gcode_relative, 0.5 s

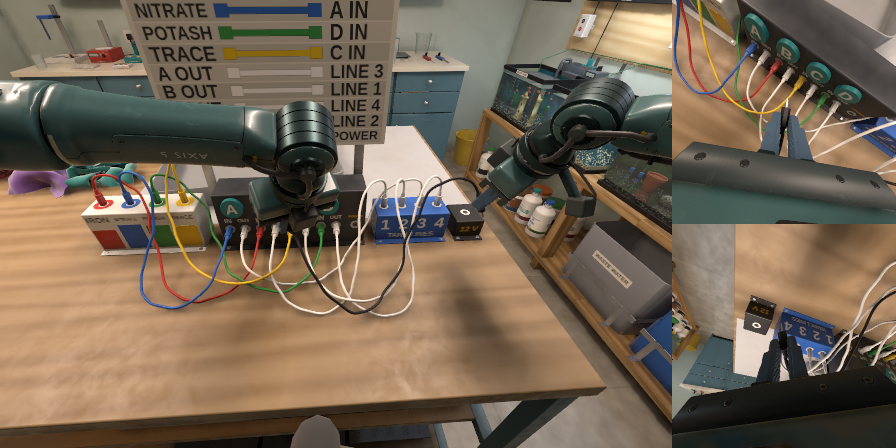R 535 -290 1007, 48 9 -87, -53 82 -20, 11. L 499 52 998, 46 20 -87, 39 -92 0, 11. Base. Camera 115 -5 1300, 78 -4 -62, -6 -100 0

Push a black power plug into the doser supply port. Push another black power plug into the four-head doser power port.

T1 G91 G1 X50.0 Y-43.0 Z-23.5 A12.1 B-8.3 C-9.4 S0.1
T2 G91 G1 X29.6 Y-96.4 Z-35.7 A0.0 B0.1 C-13.2 S0.1
